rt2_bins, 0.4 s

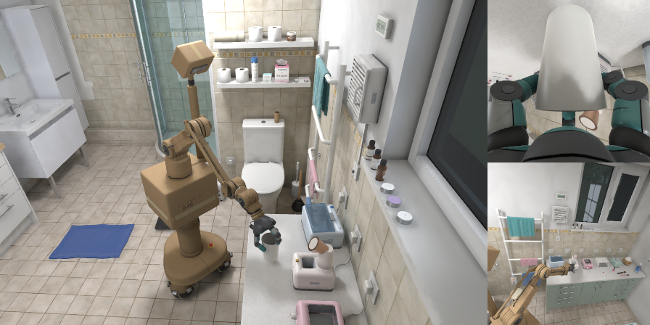R 842 -15 137, 72 0 -70, 35 87 36, 71, tips 0 -49 119, 46 27 120, -31 18 117. Camera 1516 -714 1164, -65 54 -54, 65 76 -4

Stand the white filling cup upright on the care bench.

0 159 65 123 128 128 105 147 128 128 128 128 128 128 128 128 128
